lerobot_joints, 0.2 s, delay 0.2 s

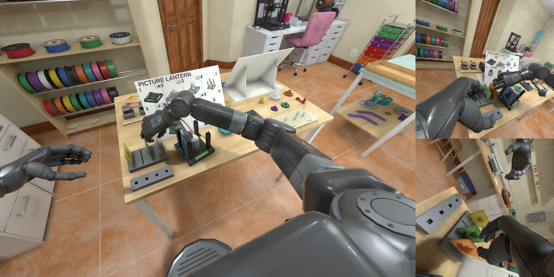R joints 61 25 -62 88 73 -56 -52, 539 7 1000, 44 10 -89, -8 99 7, 16, tips 15 32 124, 24 62 125, 6 62 125, -10 41 66, -21 39 60. L joints 13 66 -9 122 95 -47 43, 402 197 1111, -7 -82 -57, -100 9 0, 50, tips 15 -14 124, 21 -79 126, 4 -79 125, -12 -80 122, -28 -82 109. Torso joints 376. Base. Head -23 48. Camera 65 -28 1467, 61 -26 -75, -38 -92 0
{"right_j1.pos": 60.8, "right_j2.pos": 24.6, "right_j3.pos": -61.5, "right_j4.pos": 87.7, "right_j5.pos": 73.5, "right_j6.pos": -55.9, "right_j7.pos": -52.2, "right_grip.pos": 16, "right_thumb_x.pos": 15.2, "right_thumb_y.pos": 31.5, "right_thumb_z.pos": 124.4, "right_index_x.pos": 23.6, "right_index_y.pos": 62.1, "right_index_z.pos": 125.4, "right_middle_x.pos": 6.4, "right_middle_y.pos": 62.2, "right_middle_z.pos": 125.4, "right_ring_x.pos": -9.9, "right_ring_y.pos": 40.5, "right_ring_z.pos": 66.0, "right_little_x.pos": -21.0, "right_little_y.pos": 38.8, "right_little_z.pos": 59.8, "left_j1.pos": 13.2, "left_j2.pos": 65.7, "left_j3.pos": -8.5, "left_j4.pos": 122.2, "left_j5.pos": 94.9, "left_j6.pos": -47.5, "left_j7.pos": 43.0, "left_grip.pos": 52, "left_thumb_x.pos": 15.0, "left_thumb_y.pos": -14.5, "left_thumb_z.pos": 124.3, "left_index_x.pos": 21.0, "left_index_y.pos": -79.3, "left_index_z.pos": 125.6, "left_middle_x.pos": 4.1, "left_middle_y.pos": -79.5, "left_middle_z.pos": 125.4, "left_ring_x.pos": -12.4, "left_ring_y.pos": -80.2, "left_ring_z.pos": 121.6, "left_little_x.pos": -27.6, "left_little_y.pos": -82.3, "left_little_z.pos": 108.9, "t1.pos": 376.3, "forward.pos": 0.0, "left.pos": 0.0, "turn_left.pos": 0.0, "pan.pos": -22.5, "tilt.pos": 48.1}

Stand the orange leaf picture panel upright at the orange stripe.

{"right_j1.pos": 59.2, "right_j2.pos": 23.1, "right_j3.pos": -61.9, "right_j4.pos": 82.6, "right_j5.pos": 74.3, "right_j6.pos": -53.5, "right_j7.pos": -57.0, "right_grip.pos": 16, "right_thumb_x.pos": 15.1, "right_thumb_y.pos": 31.7, "right_thumb_z.pos": 124.4, "right_index_x.pos": 23.8, "right_index_y.pos": 62.4, "right_index_z.pos": 125.5, "right_middle_x.pos": 6.4, "right_middle_y.pos": 62.2, "right_middle_z.pos": 125.4, "right_ring_x.pos": -9.9, "right_ring_y.pos": 40.6, "right_ring_z.pos": 65.9, "right_little_x.pos": -20.7, "right_little_y.pos": 38.7, "right_little_z.pos": 59.8, "left_j1.pos": 13.2, "left_j2.pos": 65.7, "left_j3.pos": -8.5, "left_j4.pos": 122.2, "left_j5.pos": 94.9, "left_j6.pos": -47.5, "left_j7.pos": 43.0, "left_grip.pos": 52, "left_thumb_x.pos": 15.2, "left_thumb_y.pos": -14.4, "left_thumb_z.pos": 124.3, "left_index_x.pos": 21.0, "left_index_y.pos": -78.9, "left_index_z.pos": 125.6, "left_middle_x.pos": 4.1, "left_middle_y.pos": -79.9, "left_middle_z.pos": 125.4, "left_ring_x.pos": -12.4, "left_ring_y.pos": -80.1, "left_ring_z.pos": 121.6, "left_little_x.pos": -27.6, "left_little_y.pos": -82.9, "left_little_z.pos": 109.0, "t1.pos": 376.3, "forward.pos": 0.1, "left.pos": 0.0, "turn_left.pos": 0.0, "pan.pos": -22.5, "tilt.pos": 48.1}
